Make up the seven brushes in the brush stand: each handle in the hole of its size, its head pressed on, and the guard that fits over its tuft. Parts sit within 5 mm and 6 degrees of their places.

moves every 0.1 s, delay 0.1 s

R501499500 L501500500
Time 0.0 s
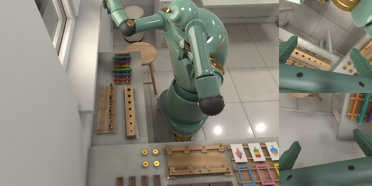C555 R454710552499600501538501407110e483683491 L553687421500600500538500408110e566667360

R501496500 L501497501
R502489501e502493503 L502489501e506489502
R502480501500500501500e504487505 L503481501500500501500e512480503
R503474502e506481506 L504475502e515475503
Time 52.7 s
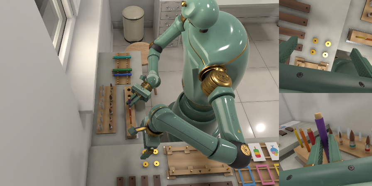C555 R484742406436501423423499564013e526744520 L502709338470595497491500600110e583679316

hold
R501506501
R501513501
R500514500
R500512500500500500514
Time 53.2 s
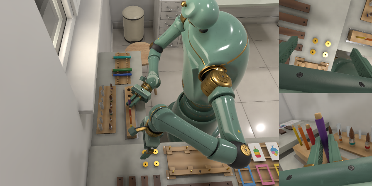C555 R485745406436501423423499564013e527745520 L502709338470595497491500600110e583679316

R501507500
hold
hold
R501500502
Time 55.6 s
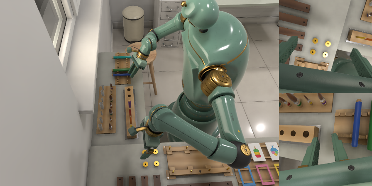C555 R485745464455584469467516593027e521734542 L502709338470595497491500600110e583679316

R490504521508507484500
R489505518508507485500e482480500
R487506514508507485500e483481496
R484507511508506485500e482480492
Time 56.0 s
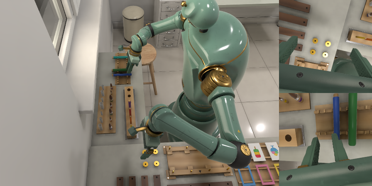C555 R480747472474595484480511597027e514725543 L502709338470595497491500600110e583680316

R482507507508506485500e482481488
R481507504507507485500
R483506502506506489500
R489504500504503493500
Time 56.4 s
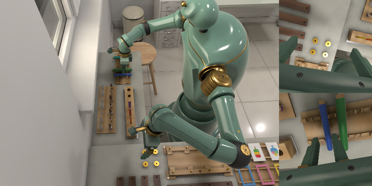C555 R473751475493600495490504599027e508719538 L502709338470595497491500600110e583680316

R495502500502501496500
hold
hold
hold
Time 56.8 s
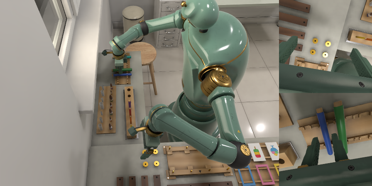C555 R469752475501600500494501600027e505716535 L502709338470595497491500600110e583680316

R501512499
R501523499
R500526500
R500522500
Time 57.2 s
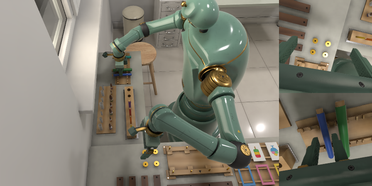C555 R470758474501600499493501600027e508722534 L502709338470595497491500600110e583680316

R501512500
R501503500
hold
R500500500500500501473
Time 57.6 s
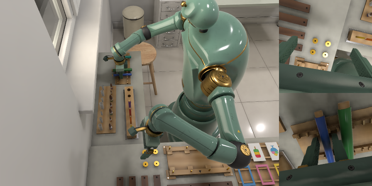C555 R470763474501600499494501600027e509724533 L502709338470595497491500600110e583680316

hold
R501499500
hold
R500498501
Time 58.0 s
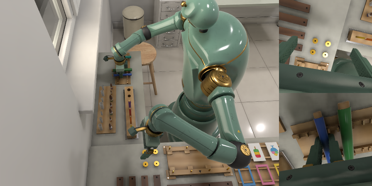C555 R470763474500600499493501600014e510724533 L502709338470595497491500600110e583680316

R500491501
R501483500499500501500e496493502
R506482500497498505500
R513484500495495510500
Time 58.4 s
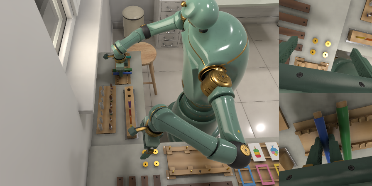C555 R470758474498600498493502600014e509723534 L502709337470595497491500600110e583680316

R517484499493494514500
R518483498492494515500
R516484496493493515500
R514485494493493515500e518516509
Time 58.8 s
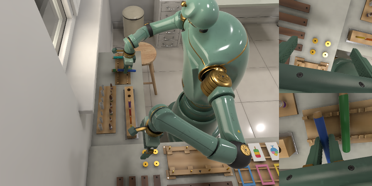C555 R478750474475596485481510598014e516727543 L502709338470595497491500600110e583680316

R512486490492493515500
R510487487492493516500
R508489484492493516500
R506490481492493516500
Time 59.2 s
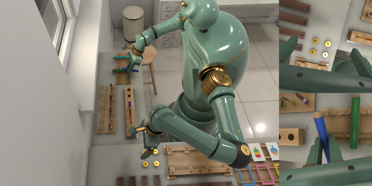C555 R482745468456585471468516593014e524735544 L502709338470595497491500600110e583679316

R503491477492493516500
R502491474492493516500
R501492472492493516500
R500493471492493516500
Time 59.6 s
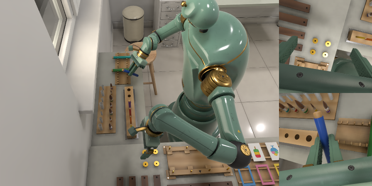C555 R483742459443571458456517588014e528740542 L502709338470595497491500600110e583679316

R499493471492493516500
R500493471492493516500
R500493470491493516500e508507496
R500494470491493516500e507507495
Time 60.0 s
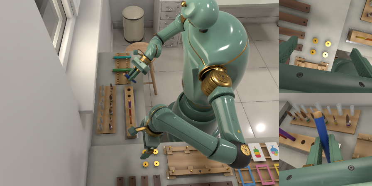C555 R483739446433550445443514581014e532743540 L502709338470595497491500600110e583679316

R501493471492492516500e505505495
R501493471492492515500
R501493471492493515500
R501494471492493516500
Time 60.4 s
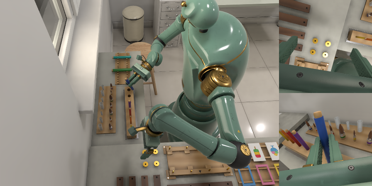C555 R483736433431526433432509573014e534746537 L502709338470595497491500600110e583680316

R501495471492493516500
R502498472492493514500
R502506476494495510500
R502514482497497505500
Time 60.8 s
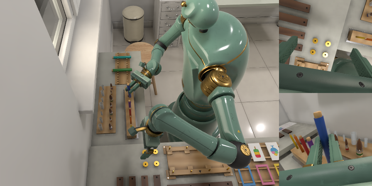C555 R484735420435502424424500565014e537750529 L502709338470595497491500600110e583680316

R501511491
R500504498
R500501500500500500500
R500500500
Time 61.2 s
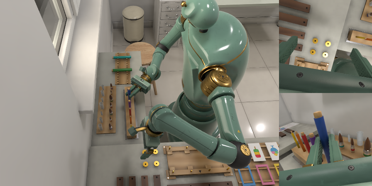C555 R484738417436500423423499564014e539751528 L502709338470595497491500600110e583680316

hold
R500500500
R500503500
R500507500
R500508500
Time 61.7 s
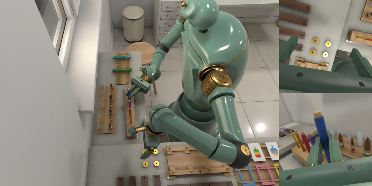C555 R484738417436500423423499564014e539751527 L502709338470595497491500600110e583680316

R501507500
hold
R500501500
hold
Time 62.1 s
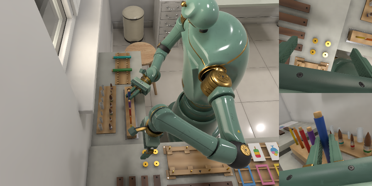C555 R484741417436500423423499564014e541752527 L502709338470595497491500600110e583680316

hold
R501506500
R501513500
R500514501
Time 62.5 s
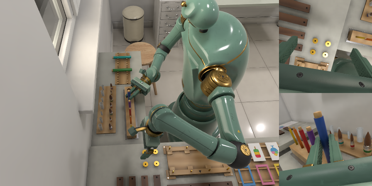C555 R484743417436500423423499564014e542753527 L502709338470595497491500600110e583680316

R500512501500500500515
R501507500500500500514
hold
hold
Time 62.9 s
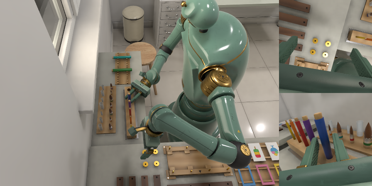C555 R484748417436500423423499564028e545754526 L502709338470595497491500600110e583680316

R501500502
R509500511
R515498521500501499500
R512489528503503494500
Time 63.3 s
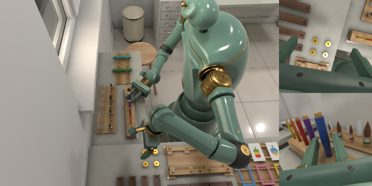C555 R485748419436500423423500564028e546754528 L502709337470595497491500600110e583680316

R506482532506505489500
R501484534507506486500
R498489535508507485500
R496495538508507484500
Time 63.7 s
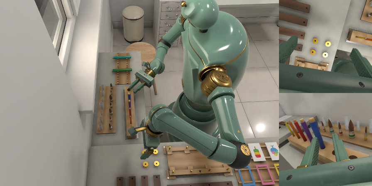C555 R488742433432515428428506569028e543749541 L502709338470595497491500600110e583680316

R496500540508507484500
R496503541508507485500
R495503542508507485500
R496503542508507484500
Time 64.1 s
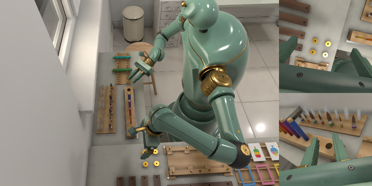C555 R487742450431539438438513577028e540743550 L502709338470595497491500600110e583680316

R497503543508507484500
R497502543508507485500e495479522
R497502542508507485500
R497503542508507484500
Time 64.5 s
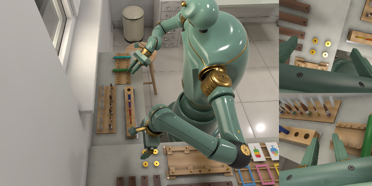C555 R485743468437560450449517584028e538734561 L502709338470595497491500600110e583680316

R497503543509507484500
R497503543509507484500
R497503542508507484500
R497502542508507484500
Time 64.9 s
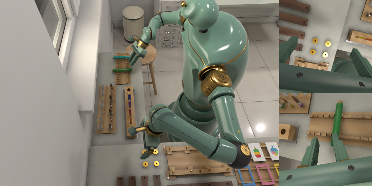C555 R484744486449578465462517591028e536722571 L502709338470595497491500600110e583680316

R497501542508507484500
R495502538508507484500
R492503533508507484500
R487505527508507484500
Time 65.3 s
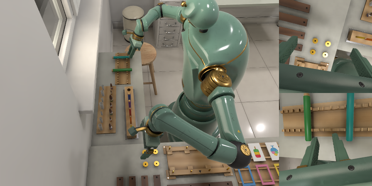C555 R483746504466592479475513596028e535711577 L502709338470595497491500600110e583680316

R483507520508507485500
R478509513508506485500
R475509508508506486500
R477508503506505489500
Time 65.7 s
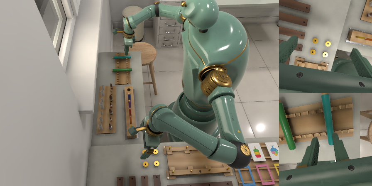C555 R475749513488599492488507599028e527708572 L502709338470595497491500600110e583680316

R483506500504504492500
R492503500503502496500
hold
R500499500
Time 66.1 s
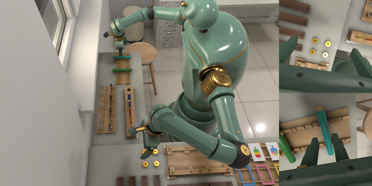C555 R467752513501600499494501600028e518708564 L502709338470595497491500600110e583680316

hold
R500502500
R501512500
R501522500
